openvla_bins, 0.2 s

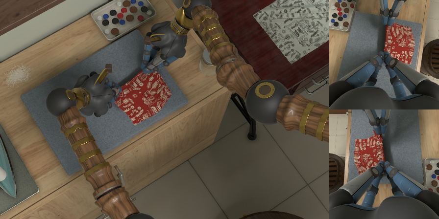R -54 -140 1764, -53 57 63, 8 -70 71, 4, tips 0 -9 183, 8 3 183, 0 14 183, -11 0 184. L -159 -62 1733, 42 -15 89, 90 -4 -43, 2, tips 0 8 183, 8 -2 183, 1 -13 182, -10 0 183. Camera 1713, 2 -33 -94

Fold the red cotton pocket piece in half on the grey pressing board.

132 132 127 128 128 128 0 128 128 128 128 128 128 128 128 128 128 128 128 132 133 127 128 128 128 0 128 128 128 128 128 128 128 128 128 128 128 128
